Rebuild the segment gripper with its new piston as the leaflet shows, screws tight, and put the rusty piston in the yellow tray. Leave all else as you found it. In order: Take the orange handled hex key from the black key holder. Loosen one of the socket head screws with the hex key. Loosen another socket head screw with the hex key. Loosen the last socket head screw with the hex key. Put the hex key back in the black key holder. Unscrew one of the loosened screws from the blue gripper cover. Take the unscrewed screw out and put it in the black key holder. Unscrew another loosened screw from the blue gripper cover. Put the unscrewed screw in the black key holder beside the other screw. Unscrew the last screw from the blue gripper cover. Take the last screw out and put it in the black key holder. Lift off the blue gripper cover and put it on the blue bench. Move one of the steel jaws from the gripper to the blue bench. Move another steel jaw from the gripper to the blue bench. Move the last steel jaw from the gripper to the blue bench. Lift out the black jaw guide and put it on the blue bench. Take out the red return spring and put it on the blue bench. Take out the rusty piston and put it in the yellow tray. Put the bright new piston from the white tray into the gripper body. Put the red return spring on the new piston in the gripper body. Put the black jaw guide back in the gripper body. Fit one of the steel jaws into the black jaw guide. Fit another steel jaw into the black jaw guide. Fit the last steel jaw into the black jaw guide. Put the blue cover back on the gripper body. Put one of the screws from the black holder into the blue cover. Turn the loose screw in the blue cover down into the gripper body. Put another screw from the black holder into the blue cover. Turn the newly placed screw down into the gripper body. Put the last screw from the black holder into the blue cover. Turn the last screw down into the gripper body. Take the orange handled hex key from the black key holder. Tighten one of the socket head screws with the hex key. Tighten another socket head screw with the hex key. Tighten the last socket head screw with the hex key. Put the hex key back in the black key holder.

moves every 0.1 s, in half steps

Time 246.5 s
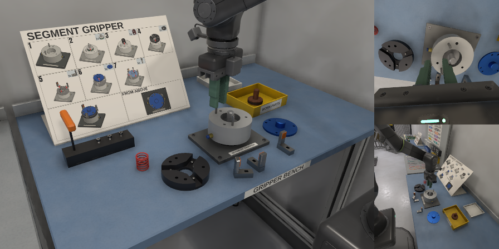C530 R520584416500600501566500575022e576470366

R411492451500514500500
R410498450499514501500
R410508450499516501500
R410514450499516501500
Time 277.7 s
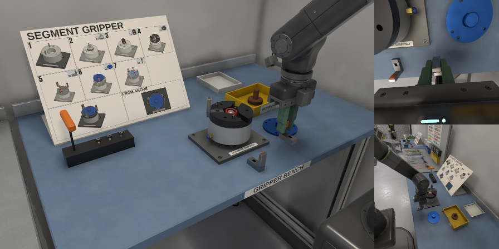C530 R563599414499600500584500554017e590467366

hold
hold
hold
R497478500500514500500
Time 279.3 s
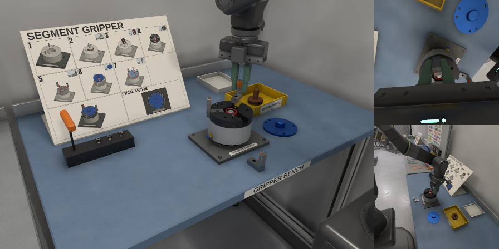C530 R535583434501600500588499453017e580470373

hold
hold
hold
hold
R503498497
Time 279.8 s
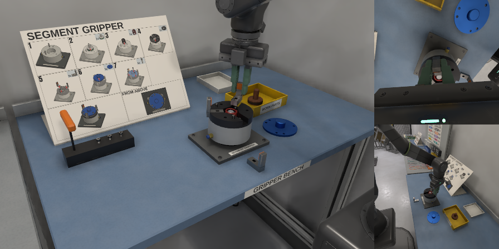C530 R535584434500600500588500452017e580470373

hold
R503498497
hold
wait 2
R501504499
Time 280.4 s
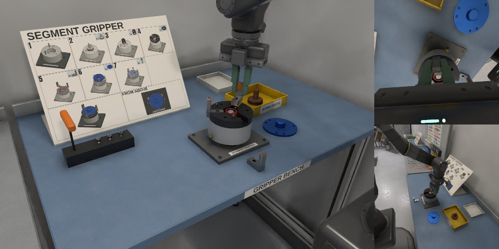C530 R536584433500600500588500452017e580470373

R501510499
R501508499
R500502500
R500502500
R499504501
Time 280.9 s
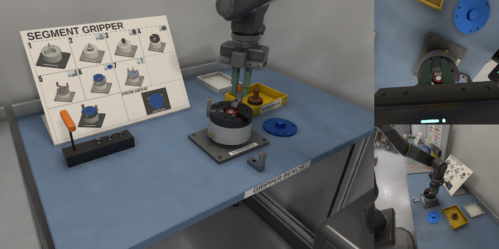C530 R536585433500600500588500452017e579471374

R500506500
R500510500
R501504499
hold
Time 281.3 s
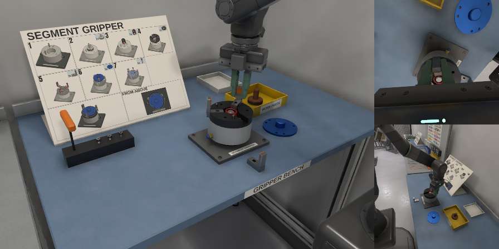C530 R535586434500600500588500452017e579471374

hold
R504508498
R504516498
R503512500
hold
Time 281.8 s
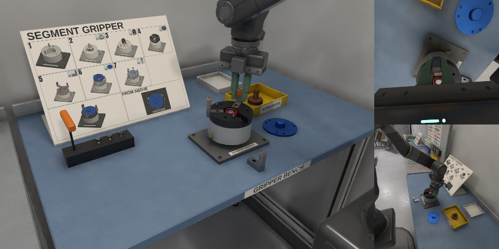C530 R536588434500600500588500452017e578471375

hold
R501502499500500500525
hold
hold
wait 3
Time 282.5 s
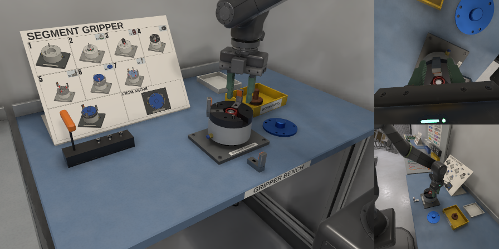C530 R536589434500600500588500452042e578472375

hold
hold
R501486499
R501460499
R503444494500494500500
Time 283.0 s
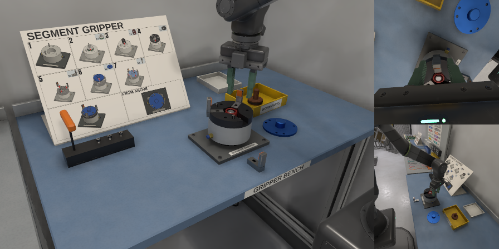C530 R536584433500600500588500453042e579471374

R504446482500486500500
R509466459500472500500
R517486430500456500500
R519506410500444500500
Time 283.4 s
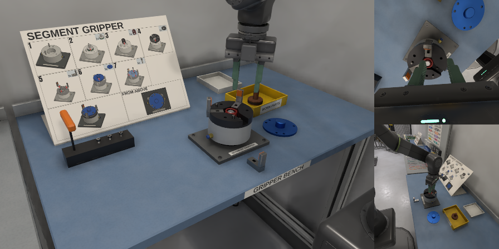C530 R537578425500600500596500471042e586467366

R521520399500438500500
R523530398500436500500
R523536400500436500500
R520546406497436500500
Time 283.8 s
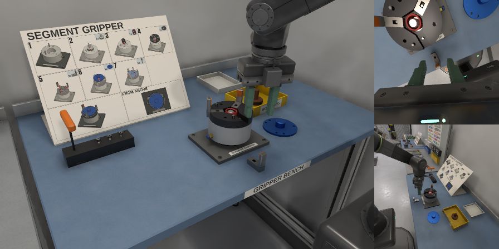C530 R543585401500600501597500524042e594465356

R518558417497438500500
R513560440500452500500
R505552469500470500500
R501534490497486500500
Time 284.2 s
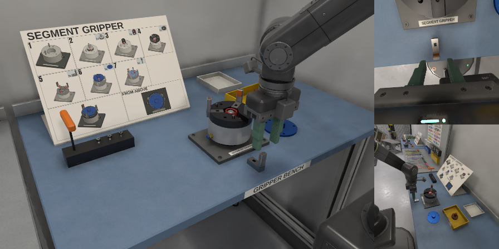C530 R545597390500600501585499553042e591465355

R501516499
R503502500500500500500
hold
hold
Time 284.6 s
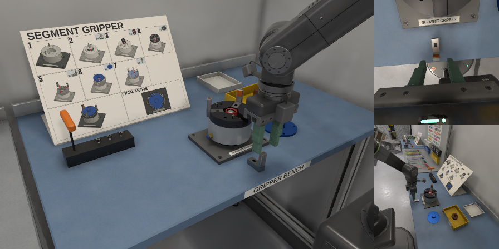C530 R545598390500600500584500554042e589466356

R500516500
R500530500500498500500
R500538500
R500538500499498501500
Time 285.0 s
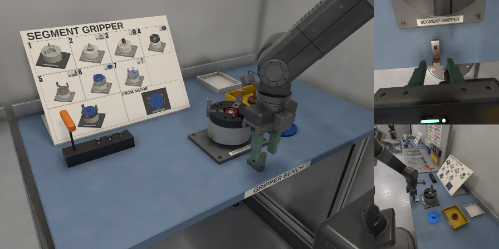C530 R545603390501600500584499554042e584467358

R500532500
R500524500
R501512499
hold
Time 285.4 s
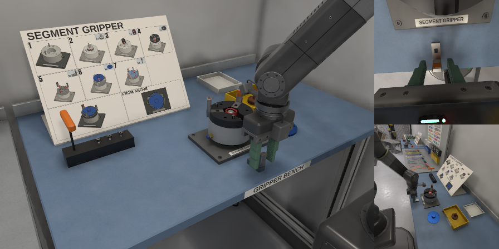C530 R544609390500600500584500555042e578469360

hold
R501500501
R501500501500500500460
R500500500500500500460
R500500500500500500460
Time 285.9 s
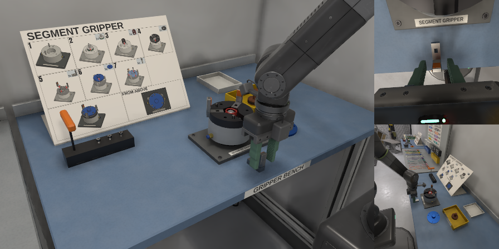C530 R544609390500600500584500555042e577469360

hold
hold
R503498500500500500475
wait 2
R500496500
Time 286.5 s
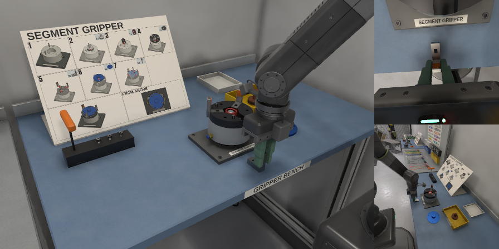C530 R545609390500600500584500555017e578469361

R501478499
R501458499
R503452500
R503460500
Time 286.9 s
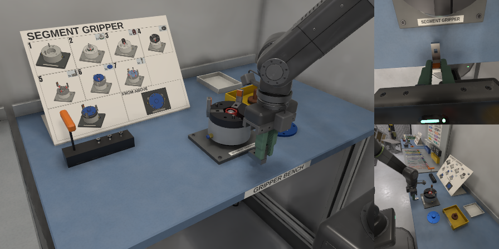C530 R545602390500600500584500555017e585467358

R501476501
hold
hold
hold
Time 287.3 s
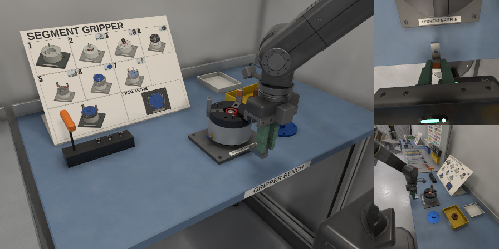C530 R545599390500600500584500555017e588466356

hold
hold
R500500500
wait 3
R500474503
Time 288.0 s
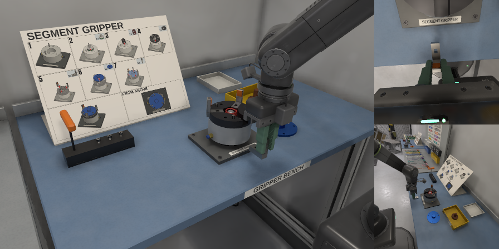C530 R545599390500600500584500555017e588466357

R499450507
R495430520
R488424539
R480432556501502499500
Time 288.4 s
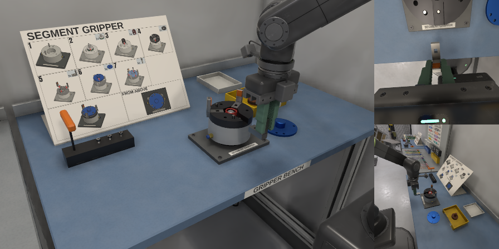C530 R543586394500600500584500555017e597465354

R472450564
R473478560
R479502549
R488518527501500501500
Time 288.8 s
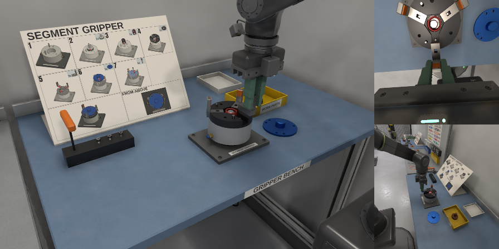C530 R538580407501600500584500554017e592465358

R496524510
R500516500
hold
hold
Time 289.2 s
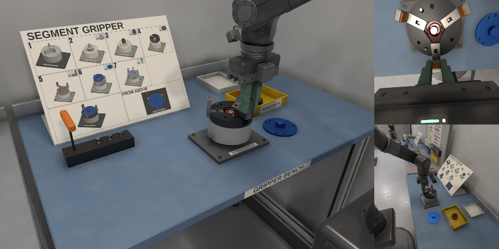C530 R537583408500600500584500554017e589466359

hold
R501504501
R500508503
R499506501
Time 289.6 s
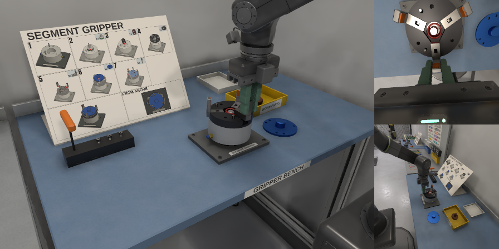C530 R537585408500600500584500554017e589466360

R497502500
R499500499
R499500499
R500504500
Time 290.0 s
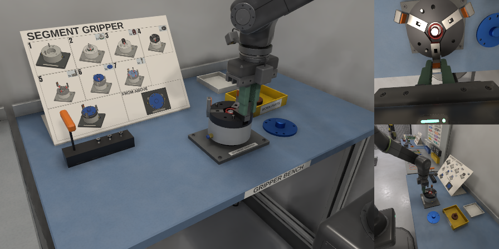C530 R536585408500600500584500554017e588466360

R501506501
hold
hold
R504502501
R506498500
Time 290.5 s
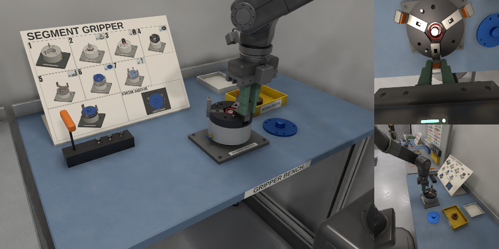C530 R536585408500600500584500554017e588466360

R506498500
R504500501
hold
hold
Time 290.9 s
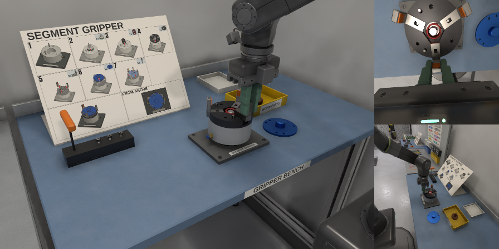C530 R537585409500600500584500554017e588466360

R500504500
R499506499
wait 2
R499502499
R497498497
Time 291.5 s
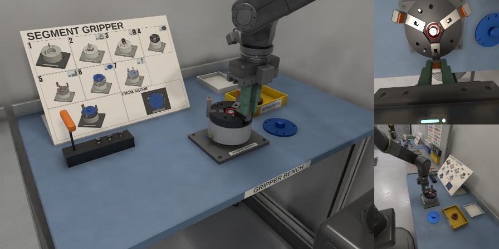C530 R537585409500600501584499554017e588466360

R497498497
R499498499
R499500499
R499500499
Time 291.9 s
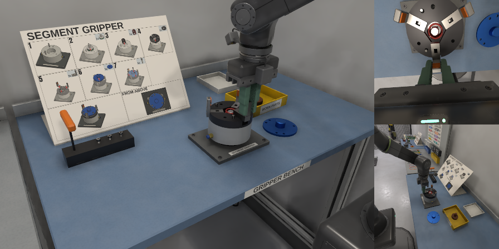C530 R536585408500600500584500554017e588466360

R500502500
R501506501
hold
hold
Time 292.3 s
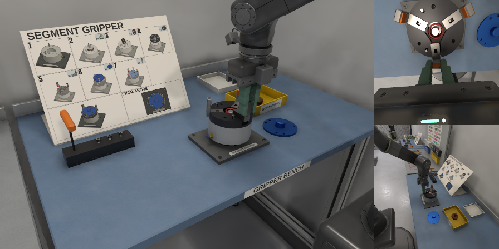C530 R536585408500600500584500554017e588466360

R501498501
R503492503
R503490500
hold
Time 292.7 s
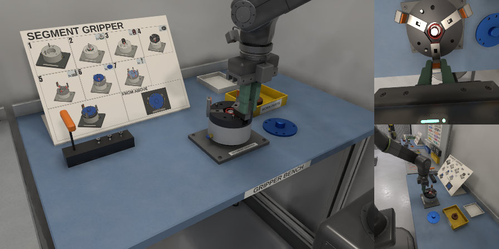C530 R536584408500600500584500554017e589466360

hold
hold
R501502501
R500506503
hold
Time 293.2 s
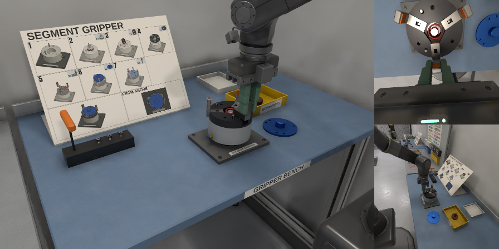C530 R536585409500600500584500554017e588466360

R501502501
R504500501
hold
R501502499
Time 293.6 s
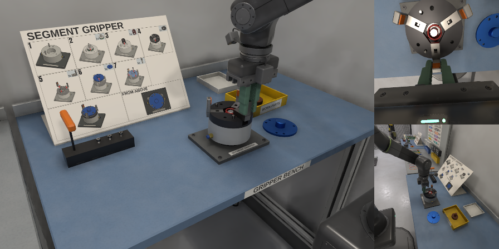C530 R537585409500600500584500554017e588466360

R501506499
hold
R500500500
hold
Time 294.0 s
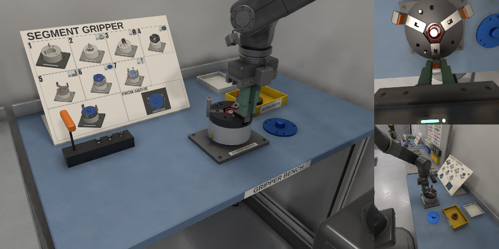C530 R536586409500600500584500554017e587467361

hold
R503508497
R501516496
R501512496
hold
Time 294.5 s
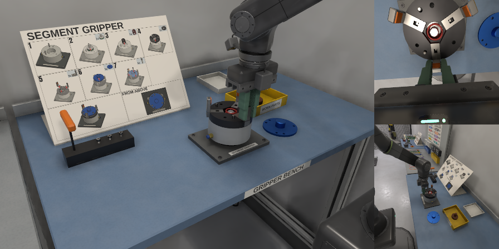C530 R537588408500600500584500554017e586467361

hold
R500498500
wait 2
R500500500499500501525
hold
